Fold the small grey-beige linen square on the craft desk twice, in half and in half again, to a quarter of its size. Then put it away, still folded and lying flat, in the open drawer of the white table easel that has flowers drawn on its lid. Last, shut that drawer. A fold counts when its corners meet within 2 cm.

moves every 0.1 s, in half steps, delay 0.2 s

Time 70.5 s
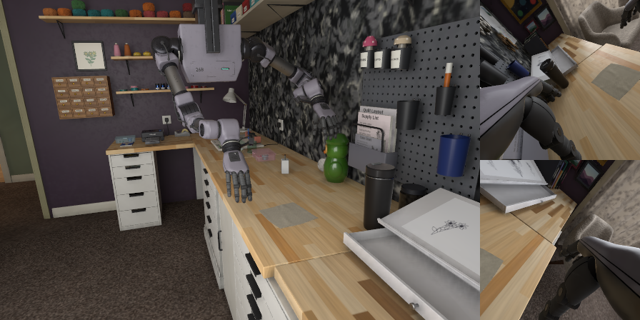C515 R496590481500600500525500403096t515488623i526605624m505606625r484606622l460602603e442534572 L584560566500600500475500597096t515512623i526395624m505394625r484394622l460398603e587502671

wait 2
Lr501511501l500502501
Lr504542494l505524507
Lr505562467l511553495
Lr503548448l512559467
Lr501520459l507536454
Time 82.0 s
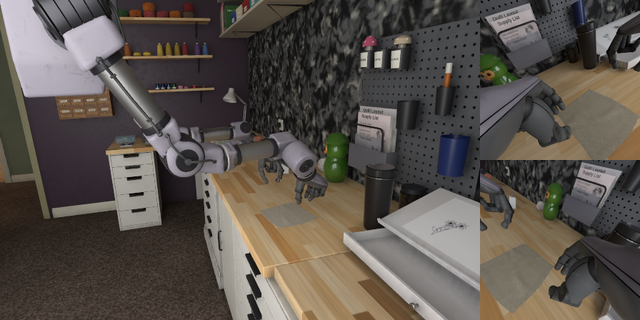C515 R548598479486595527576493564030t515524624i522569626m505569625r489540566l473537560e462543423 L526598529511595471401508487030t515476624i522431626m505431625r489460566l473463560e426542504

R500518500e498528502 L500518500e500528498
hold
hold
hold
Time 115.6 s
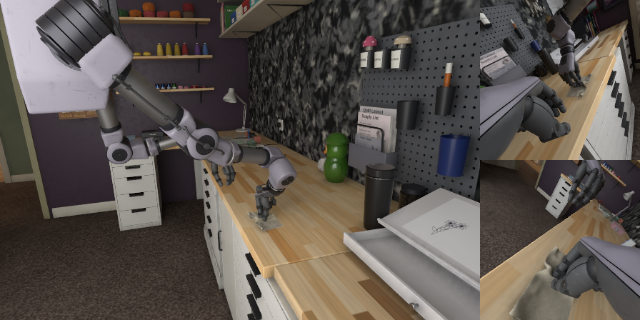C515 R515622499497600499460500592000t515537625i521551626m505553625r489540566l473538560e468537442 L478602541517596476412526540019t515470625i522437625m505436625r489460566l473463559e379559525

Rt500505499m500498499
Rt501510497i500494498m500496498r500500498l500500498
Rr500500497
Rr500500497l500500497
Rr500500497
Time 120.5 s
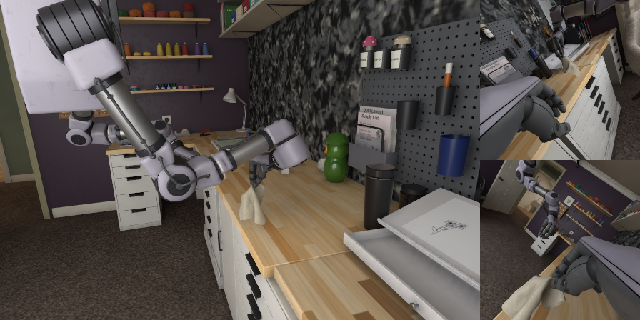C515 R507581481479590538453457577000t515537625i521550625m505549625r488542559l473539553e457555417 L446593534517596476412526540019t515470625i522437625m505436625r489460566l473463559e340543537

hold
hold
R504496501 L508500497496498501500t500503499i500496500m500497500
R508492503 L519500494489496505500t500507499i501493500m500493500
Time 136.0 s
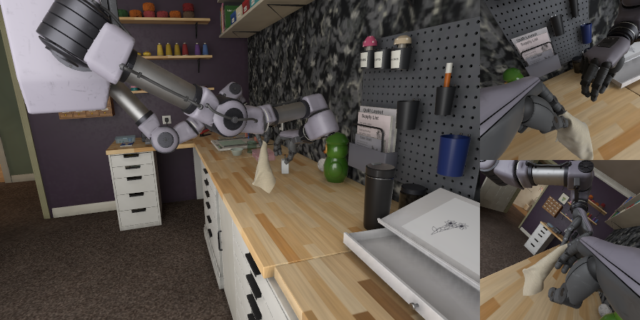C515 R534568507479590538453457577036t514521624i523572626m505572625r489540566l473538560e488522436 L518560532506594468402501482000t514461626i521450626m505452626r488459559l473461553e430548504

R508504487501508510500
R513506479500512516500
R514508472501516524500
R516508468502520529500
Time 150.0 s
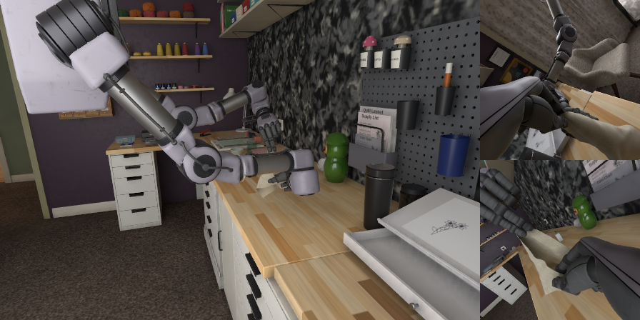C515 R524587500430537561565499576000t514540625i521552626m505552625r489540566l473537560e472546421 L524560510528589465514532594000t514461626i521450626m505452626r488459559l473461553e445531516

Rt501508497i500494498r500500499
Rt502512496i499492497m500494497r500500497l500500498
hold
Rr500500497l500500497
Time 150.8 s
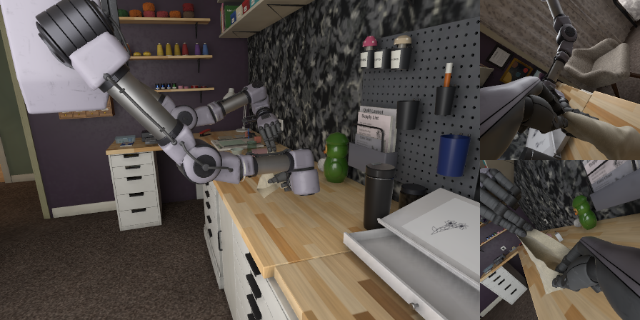C515 R524587500430537561565499576000t514540626i521551626m505550626r489540562l473538556e472546421 L524560510528589465514532594000t514461626i521450626m505452626r488459559l473461553e445531516

Rl500501498
Rr500501499
L500500500500498500500
R504498501498502498500 L502500502500494502500
R508498499495502495500 L505502507498488504500
R512496500491502491500 L509504511497480506500
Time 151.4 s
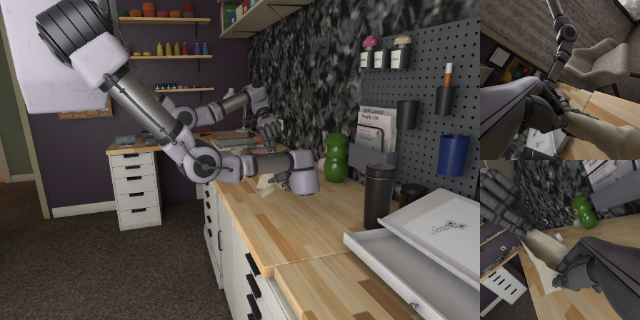C515 R524587500430537561565499576000t514540626i521551626m505550626r488541559l473539553e472546421 L524560510528589465513532594000t514461626i521450626m505452626r488459559l473461553e445532516

R518494500490504487500 L510506515497474508500
R520494501488504486500 L510506517495468509500
R522494499488504484500 L512506518494466511500
R522494501488506484500 L514506516495466509500
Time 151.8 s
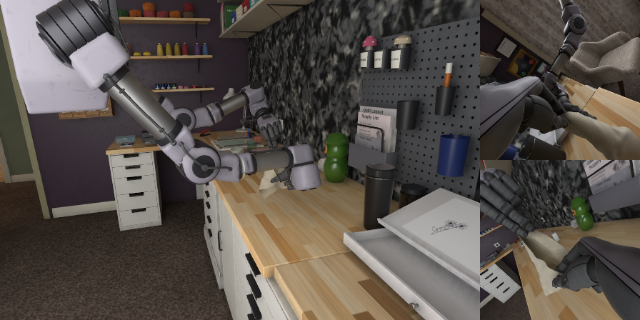C515 R527587500434545560567499574000t514540626i521551626m505550626r488541559l473539553e471547421 L526561512529590468499534594000t514461626i521450626m505452626r488459559l473461553e443533517

R522494499486506484500 L514506516495466509500
R520494499488504484500 L512510516495466509500
R522494499488504484500 L514512516495466509500
R522494501486506484500 L514512514494464511500
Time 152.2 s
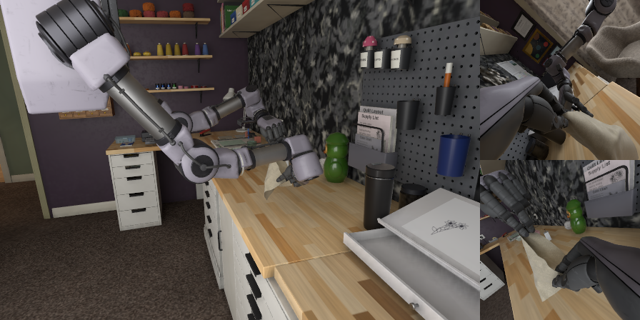C515 R532586500442558557570499572000t514540626i521551626m505549626r488541559l473539553e470547423 L528562516529591471473537589000t514461626i521450626m505452626r488459559l473461553e440537517

R520496501486506484500 L512512514496466512500
R520496501488504484500 L512512514497466510500
R522496499488504484500 L515514512495466509500
R522494501486504484500 L515516512495466509500
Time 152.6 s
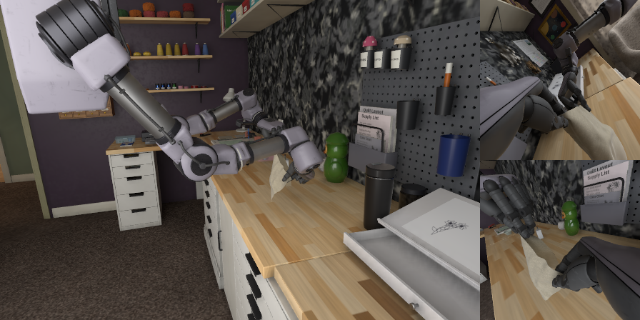C515 R537585499451569553572497569000t514540626i521551626m505549626r488541559l473539553e469546426 L531565519528593475448537577000t514461626i521450626m505452626r488459559l473461553e437540515

R520496501486506484500 L515516510497466510500
R520496501488506484500 L515518510496464512500
R518496498488504484500 L515516508495466509500
R520494501486504484500 L515518508495466509500
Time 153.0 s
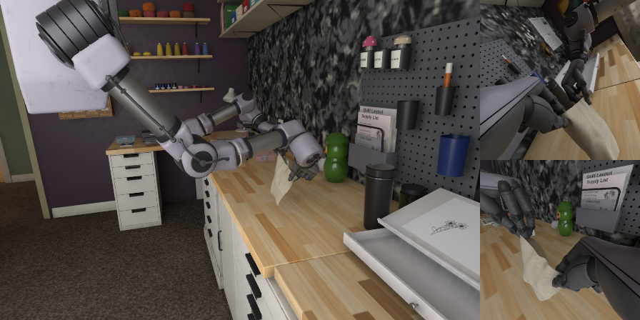C515 R542584499462579548574495567000t514540626i521551626m505549626r488541559l473539553e468545429 L534568522527594479428535560000t515461626i521450626m505452626r488459559l473461553e435542512

R522496501486504484500 L515518508497466510500
R522496501488506484500 L517520506496466512500
R520496501488506484500 L518520502496466512500
R520496501486504484500 L518520504497466510500
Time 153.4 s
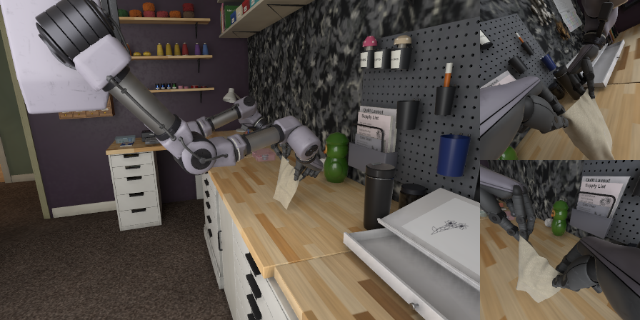C515 R547584499473587540575493565000t514540626i521551626m505549626r488541559l473539553e468544432 L538572524525595482412530538000t515461626i521450626m505452626r488459559l473461553e435544507

R520496501486504484500 L518522502497466510500
R520496501488504484500 L518522502497466510500
R520498501488506484500 L518520500495466509500
R520498501488506484500 L518520500495468509500
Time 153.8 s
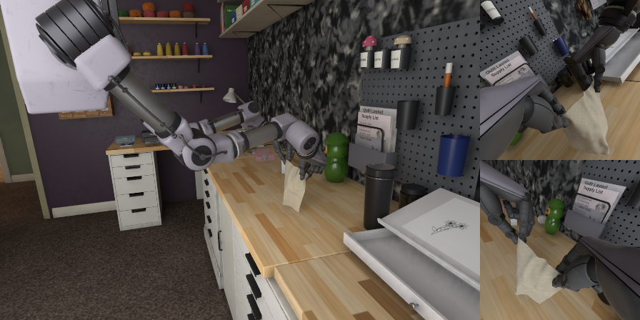C515 R552583498485593533577490563000t514540626i521551626m505549626r488541559l473539553e467542436 L541577525521596484404523513000t515461626i521449626m505452626r488459559l473461553e437543502

R518498502488504486500 L516518498497472510500
R514498502491502489500 L512514500499478508500
R508498499495502493500 L508508499499486504500
L504504499500492502500
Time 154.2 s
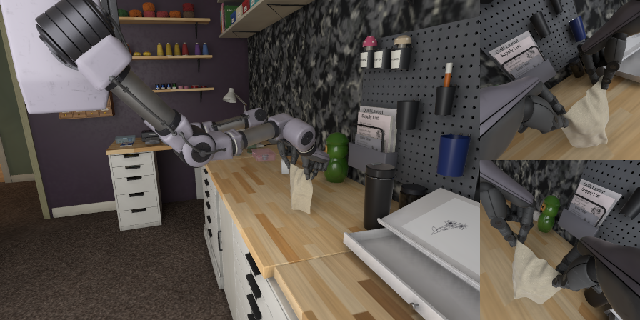C515 R557583498496597525578487562000t514540626i521551626m505549626r488541559l473539553e467540439 L545581525518597485402516489000t515461626i521449626m505452626r488459559l473461553e440540498

hold
R502500500
hold
R500500500
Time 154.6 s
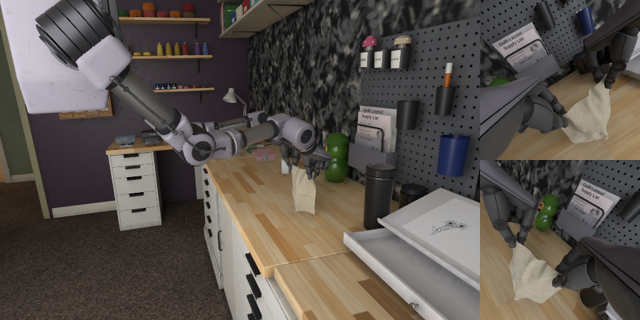C515 R558583498499597522578486561000t514540626i521551626m505549626r488541559l473539553e467540439 L546582525517598485403514482000t515461626i521449626m505452626r488459559l473461553e441539497

hold
hold
hold
hold
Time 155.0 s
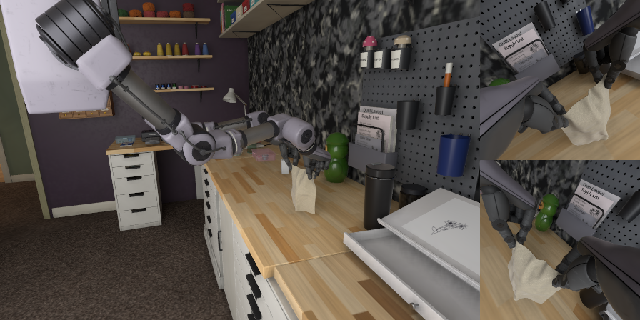C515 R558583498499597522578486561000t514540626i521551626m505549626r488541559l473539553e467540439 L546582525517598485403514482000t515461626i521449626m505452626r488459559l473461553e441539497

hold
hold
hold
R506504501500502498500 L503506504
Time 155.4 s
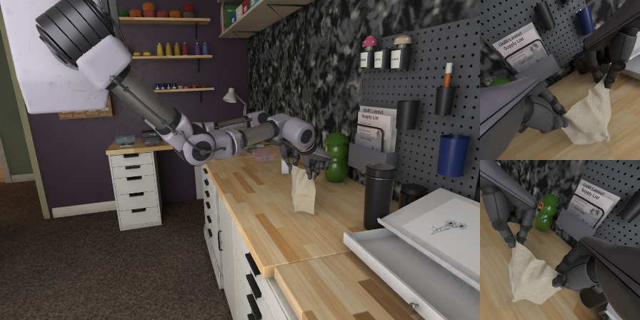C515 R558583498499597522578486561000t514540626i521551626m505549626r488541559l473539553e467540439 L546582525517598485403514483000t515461626i521449626m505452626r488459559l473461553e441540497

R512510504501502496500 L509512507502498498500
R516518504501504496500 L513516508502496496500
R516522502501504496500 L513520506502496496500
R501520496500502498500 L500522502500498498500
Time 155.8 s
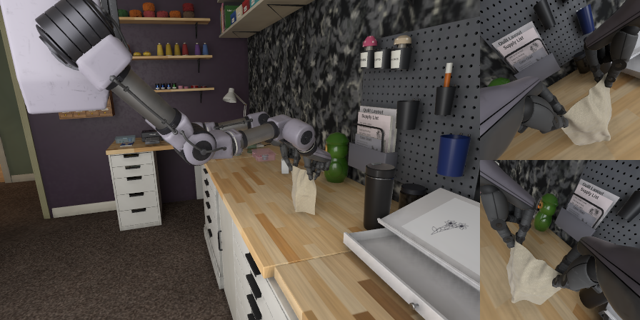C515 R559584499501597523578485561000t514540626i521551626m505549626r488541559l473539553e467539439 L547584526517598486403514482000t515461626i521449626m505452626r488459559l473461553e441539498

R483518490502498502500 L483520494498502500500
R468520484501494506500 L468518486496504503500
R462520481501494508500 L460518483493506505500
R460518481501492508500 L460518483491508505500
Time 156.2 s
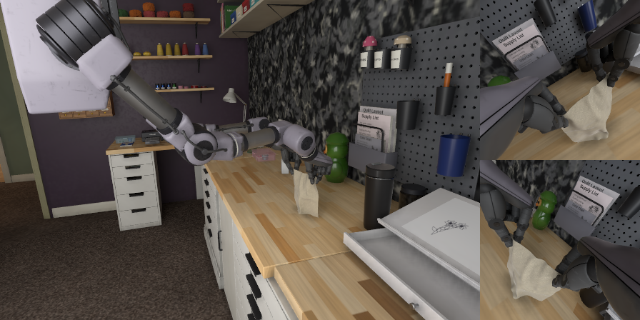C515 R560588498502597523579484560000t514540626i521551626m505549626r488541559l473539553e467540438 L547588526519597487403516481000t515461626i521449626m505452626r488459559l473461553e440540498

R460520483503490510500 L460522485491510507500
R462522481502488512500 L462524485489512507500
R464524481500488512500 L462524483489512507500
R464524483500488512500 L462524485489512507500
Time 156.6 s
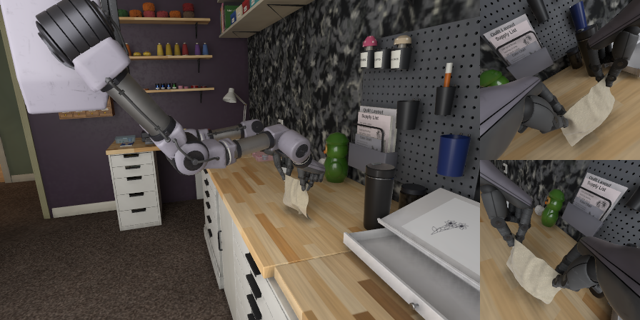C515 R551592494494597524576489564000t514540626i521551626m505549626r488541559l473539553e462545435 L538592522514597480402511486000t515461626i521449626m505452626r488459559l473461553e435545496

R462526483502488512500 L462526485489514507500
R464526481502488514500 L464526485489514509500
R464528481500488516500 L464528485489512511500
R468526484500488516500 L467526488489510511500
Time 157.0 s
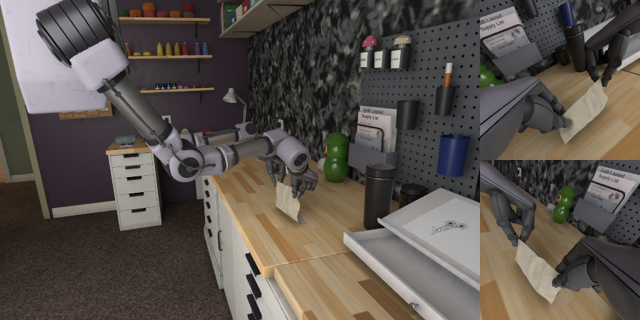C515 R542597490484596524571494570000t514540626i521551626m505549626r488541559l473539553e460549431 L530597519507596472400506494000t515461626i521449626m505452626r488459559l473461553e430548497

R472526486500490516500 L469524488489510511500
R479520489500492512500 L477520491491508509500
R487512494501494508500 L485514494493504505500
R492506497
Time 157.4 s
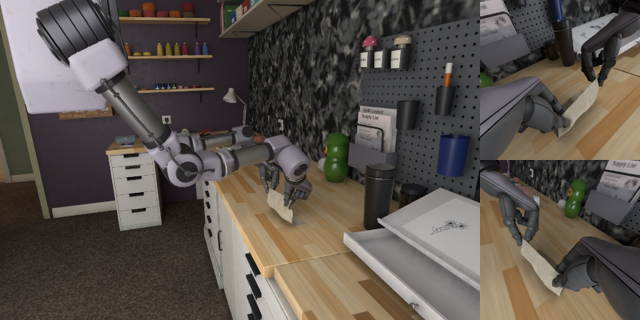C515 R535603487471593522565502576000t514540626i521551626m505549626r488541559l473539553e460550428 L522603515497593464400498503000t515461626i521449626m505452626r488459559l473461553e428550499

L498502500
hold
hold
R502504500498502502500 L500506500500500502500
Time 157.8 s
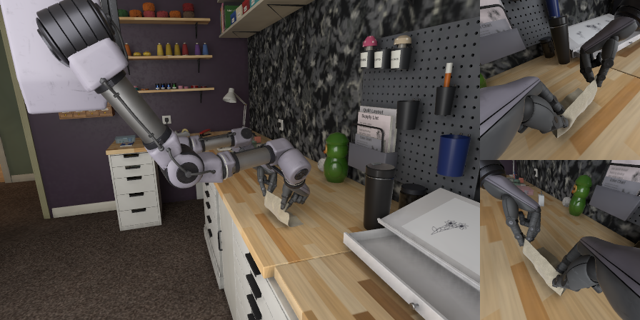C515 R532605486467592522563504578000t514540626i521551626m505549626r488541559l473539553e460550427 L520605514495592461400496504000t515461626i521449626m505452626r488459559l473461553e427550500

R502510500496502503500 L500512500499500504500
R502518502494504503500 L506518503501496508500
R505522505492506503500 L510522503505494511500
R509524507488508502500 L516522504509490509500
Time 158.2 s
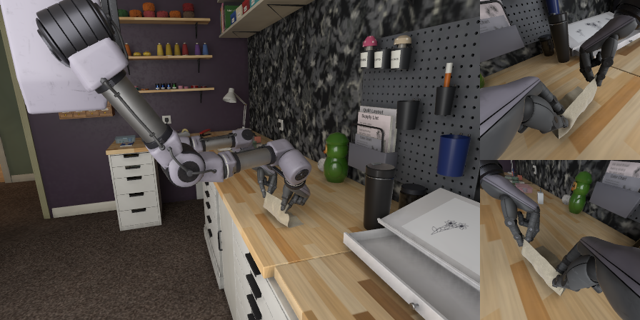C515 R533606486465592520563507577000t514540626i521551626m505549626r488541559l473539553e461550427 L520607514493592461400494504000t515461626i521449626m505452626r488459559l473461553e428550500

R517522508484512498500 L519520507511488509500
R519520511484516496500 L525520509513486510500
R519518512485516494500 L525518509515484508500
R519518511485516494500 L523518507515484508500
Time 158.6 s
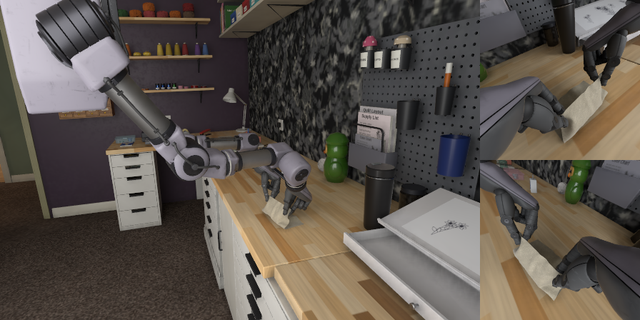C515 R535612487466593514569514571000t514540626i521551626m505549626r488541559l473539553e463547431 L523611516488593465401486496000t515461626i521449626m505452626r488459559l473461553e432546500

R517518510485516494500 L522518505515484506500
R515514510489512494500 L518512504512486504500
R509508505493508495500 L510508503508492501500
R504504502 L506504503504496501500
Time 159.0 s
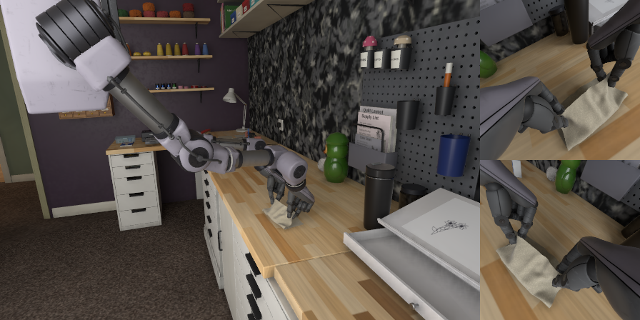C515 R539615489471595508577519561000t514540626i521551626m505549626r488541559l473539553e465543436 L528615518487596474403482483000t515461626i521449626m505452626r488459559l473461553e439541500

hold
hold
hold
R500504500t502515495i499491497m500493497 L500504500t501485495i499508497m500506496
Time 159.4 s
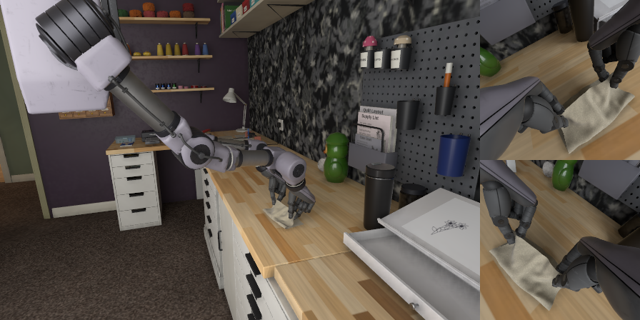C515 R540616489473596506579519558000t514540626i521551626m505549626r488541559l473539553e466542437 L529616518487596476404482480000t515461626i521449626m505452626r488459559l473461553e440540499

R502508500t504528489i499484494m500487493l500500501 L502508500t503472489i499515494m500512493l500500501
R506512503t506541478i498477489m500481488l500501500 L506512503t506459478i498522489m500519487l500499500
R508514503t508546473i498475487m500479485r500501499 L507514505t507455474i498525488m500521486r500499499l500500499
R508512503t506534482i499484492m500487490r500500501l500500501 L507514505t505467483i499516492m500513490r500500501l500500501
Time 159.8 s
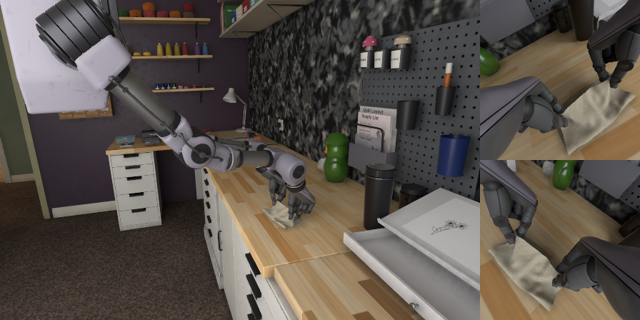C515 R540617490473596506579519559000t514541626i521551626m505549626r488541559l473539554e467541437 L529617518487596476404482480000t514460625i521449626m505452626r488459559l473461554e441539500

R506510501t503509495i500500499m500503497r500499504l500499504 L506510503t502491495i500500498m500497497r500501504l500501504
R504506501500502498500t501491499i501513501m500513500r500499506l501498506 L502506500t501509499i501488500m500486499r500501506l500502506
Rt501487499i501513499m500514500r500499505l500499504 L502502502502500498500t501513500i501488500m500486500r500501505l500501504
R500502502500500498500t501485500i501512499m500512501r500499503 Lt501514501i501489500m500488501l500501502
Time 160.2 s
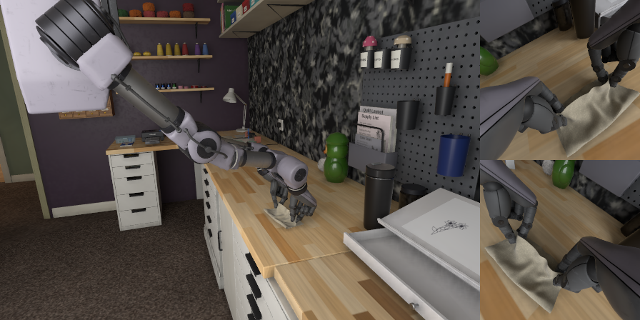C515 R542620490473596506579519558000t514542624i521553626m505552624r489541562l473539556e470538438 L531620519487596476404482480000t514458624i521447625m505448625r489459562l473461556e445535502

R502500500502500498500t500493500i500504499m500504500 L502500500501500496500t500506501i500496500m500496501l500500501
R507496495505500495500t500499500r500500501 L503496506501500492500t500501500i500500499r500500501
R509494489505500491500m500499500 L500494514501500490500t500499500i500501500m500501500
R512490483508500487500m500499500 L495490520504500486500i500501500
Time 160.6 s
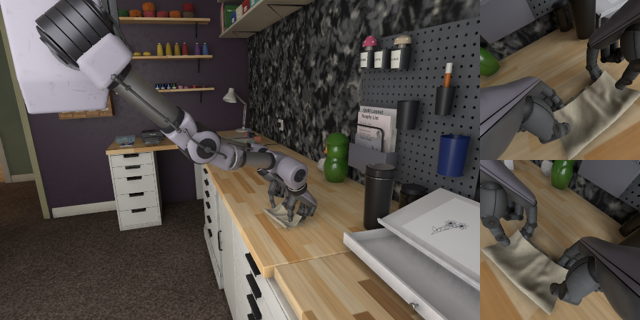C515 R543620490475596508580516558021t515529624i522565625m505565625r489540566l473538559e470539438 L531620519489597476403484480021t515471625i522435625m505436625r489460566l473462559e444536502

R516488482510498485500t500497501i500503501m500503501 L495486526505500480500
R513486479512492485500t500493501i501507501m500507501 L488486527505502480500
R503486480510484487500t500490500i501509500m500510500 L481486526502506484500
R492484481505476491500i501507500 L468482526502512488500
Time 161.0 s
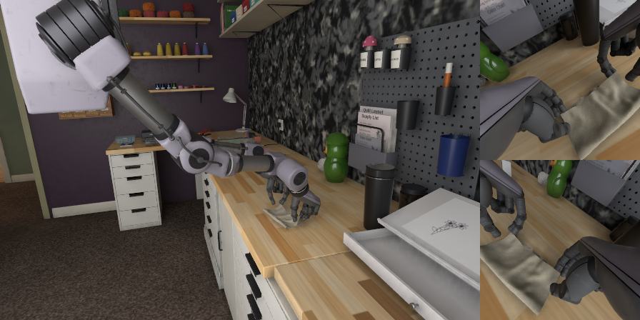C515 R546618487484598514580505560023t515528624i522566625m505566626r489540566l473538559e466544434 L531617524500598479402496480019t515470624i522436625m505436625r489460566l473462559e438542501

R484484482503470494500t500496500 L459482523501516492500
R480484483501466496500 L453482520501516492500
R478484481501464496500 L453482518501516492500
R480484481501466496500 L453482518501516494500
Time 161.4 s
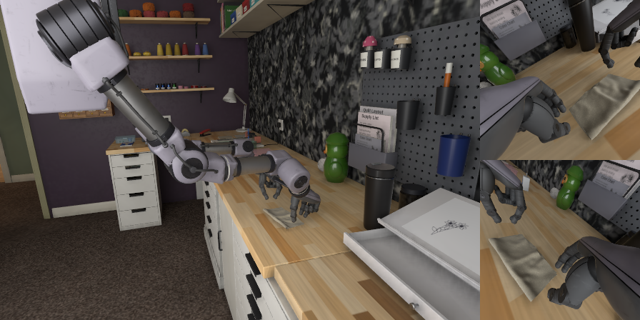C515 R544614483488598515567497574040t515519624i523574625m505574625r489540566l473538559e463548429 L524613529507598480401505489019t515470624i522437625m505436625r489460566l473462560e428550501

R478486485501466496500 L455482518499518494500
R475488491501464496500 L451484518499518494500
R474492497501464496500 L450486516501518492500
R471498502501464496500 L450488512501516492500
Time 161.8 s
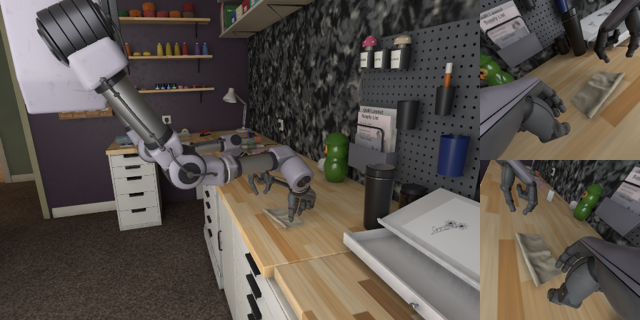C515 R539611479488599512546495589040t515519625i523574625m505575625r489540566l473538559e462551425 L514609533510598480401510501019t515470624i522437625m505436625r489460566l473462560e418555504

R468500510501466496500 L450490510499516494500
R468500514499466496500 L448492509499518494500
R468502514499466496500 L449494507501518494500
R468502512501464496500 L449492505501518492500
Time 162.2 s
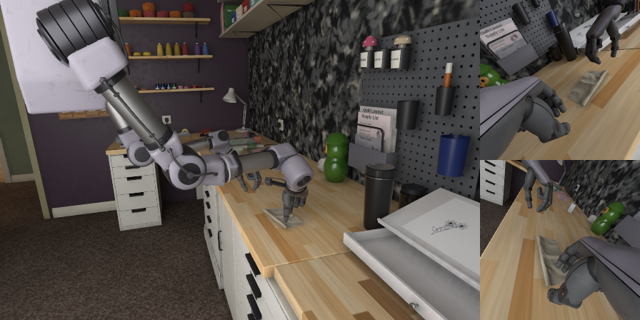C515 R533610480489599509521494598040t515519625i523574625m505575625r489540566l473538559e462551424 L503607535512597480402515513019t515470624i522437625m505436625r489460566l473462560e407559508

R468502512501464496500 L449492507499516492500
R468500512501464496500 L446492509499516494500
R466502514501466496500 L448492509501516494500
R468502512499468496500 L451492508501516494500
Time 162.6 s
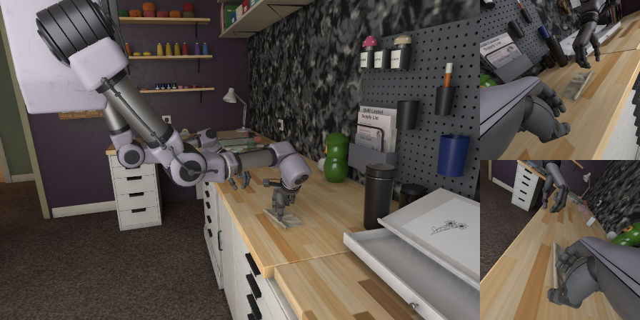C515 R526611483491599506494494600040t515519625i523574625m505575625r489540566l473538559e462550427 L492605537515596479406521526019t515470624i522437625m505436625r489460566l473462560e395561513

R472502511498470498500 L455494506499516494500
R479500509500476498500 L467494506499512496500
R487500504500484498500 L477496505501508496500
R494500499
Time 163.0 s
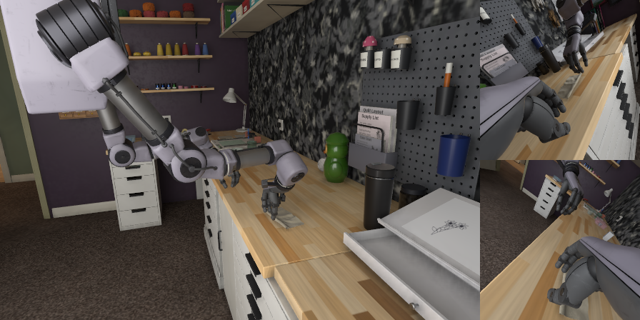C515 R520611485493600504471494595040t515519625i523574625m505575625r489540566l473538559e462548430 L482603538517596477410525537019t515470624i522437625m505436625r489460566l473462560e384561519

R498500500500498500500 L496502499
hold
hold
B501500500
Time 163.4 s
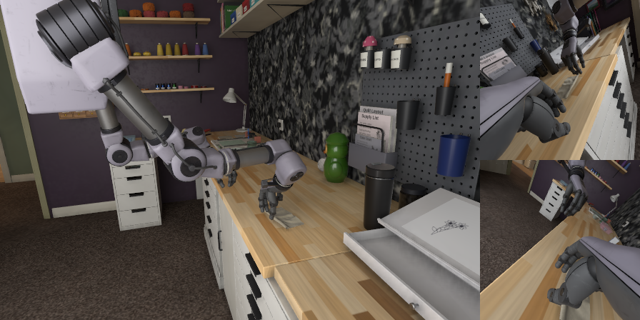C515 R518611486494600504466494594040t515519625i523574625m505575625r489540566l473538559e461548431 L480603539518596477412526539019t515470624i522437625m505436625r489460566l473462560e381561521

B510501499
B525503497
B539505495
B543505494
B538504494
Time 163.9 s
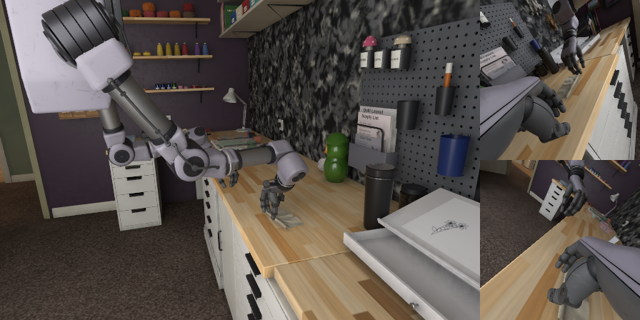C515 R521612487493600503466494594040t515519625i523574625m505575625r489540566l473538559e465548433 L483604540518596477412526539019t515470624i522437625m505436625r489460566l473462560e385561524

B525503496
hold
hold
hold
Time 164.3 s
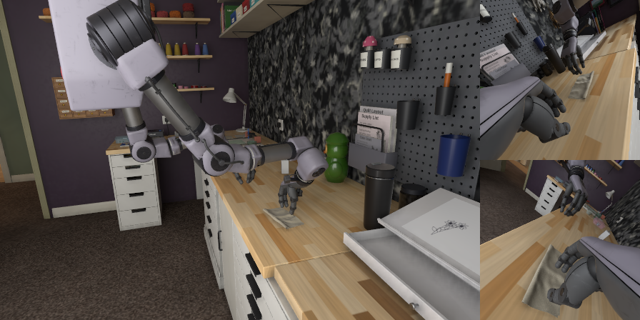C515 R538611494494600504468494595040t515519625i523574625m505575625r489540566l473538559e479548440 L500603548518596477412526541019t515470624i522437625m505436625r489460566l473462560e400561532

hold
hold
hold
hold
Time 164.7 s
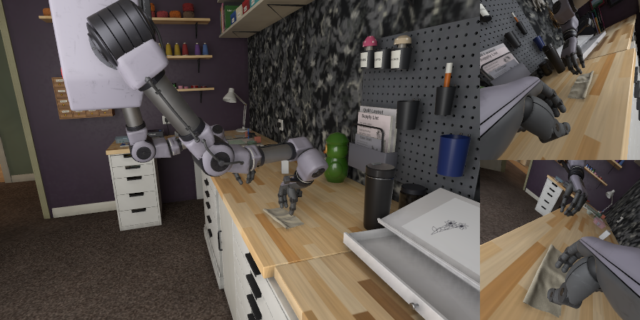C515 R537611493494600504468494595040t515519625i523574625m505575625r489540566l473538559e479548440 L499603547518596477412526541019t515470624i522437625m505436625r489460566l473462560e400561532

R496506512498496500500t500498500i500502500m500502500
R493514523496494499500i500503500
R485524538494490497500t500498500i500502500m500502500
R482532544494488497500
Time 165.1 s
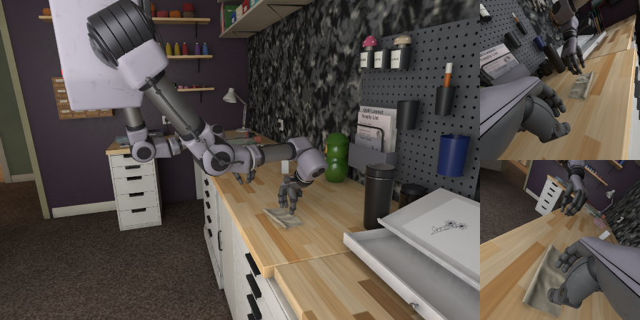C515 R536612494494600503467495594041t515519625i523575625m505575625r489540566l473538559e479547441 L499603547518596477412526541019t515470624i522437625m505436625r489460566l473462560e400561532

R487532537496490498500
R495528522496494498500
R497526508
R498520504500500500500
